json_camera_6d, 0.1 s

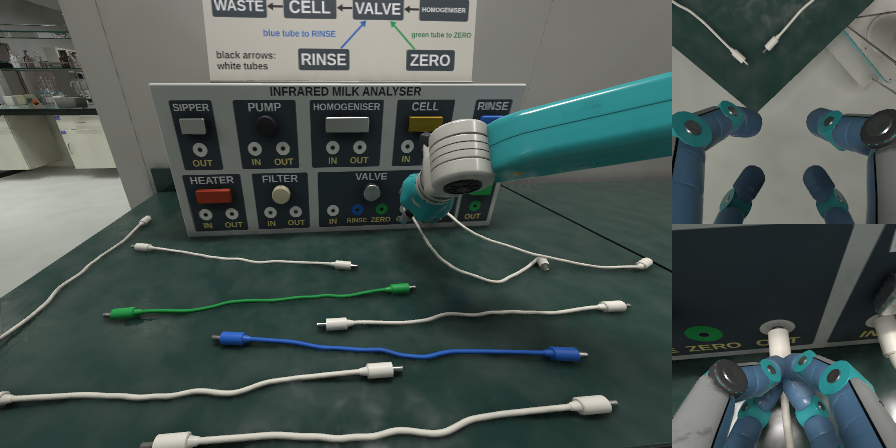R 148 -26 534, 1 24 97, 70 69 -17, 0, tips 0 -6 123, 7 0 124, 0 8 123, -10 0 123. L -318 -121 93, 0 90 44, 100 -3 7, 40, tips 0 27 123, 27 0 123, 0 -27 123, -27 0 123. Base. Head -5 26. Camera 272, 0 -90 -44
{"right": {"position": [0.148, -0.026, 0.534], "rotation": [0.710, -0.686, 0.161, 0.704, 0.688, -0.174], "gripper": 0.000, "thumb": [0.000, -0.006, 0.123], "index": [0.007, 0.000, 0.124], "middle": [0.000, 0.008, 0.123], "ring": [-0.010, 0.000, 0.123]}, "left": {"position": [-0.318, -0.121, 0.093], "rotation": [-0.079, -0.434, 0.897, 0.997, -0.034, 0.071], "gripper": 0.040, "thumb": [0.000, 0.027, 0.123], "index": [0.027, 0.000, 0.123], "middle": [0.000, -0.027, 0.123], "ring": [-0.027, 0.000, 0.123]}, "base": [0.000, 0.000, 0.000], "head": [-0.079, 0.451]}

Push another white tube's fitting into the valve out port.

{"right": {"position": [0.148, -0.027, 0.537], "rotation": [0.710, -0.686, 0.161, 0.704, 0.688, -0.174], "gripper": 0.000, "thumb": [0.000, 0.001, 0.120], "index": [-0.005, 0.000, 0.118], "middle": [0.000, 0.000, 0.118], "ring": [-0.002, 0.000, 0.119]}, "left": {"position": [-0.318, -0.121, 0.093], "rotation": [-0.079, -0.435, 0.897, 0.997, -0.034, 0.071], "gripper": 0.041, "thumb": [0.000, 0.027, 0.123], "index": [0.027, 0.000, 0.123], "middle": [0.000, -0.027, 0.123], "ring": [-0.027, 0.000, 0.123]}, "base": [0.000, 0.000, 0.000], "head": [-0.081, 0.450]}
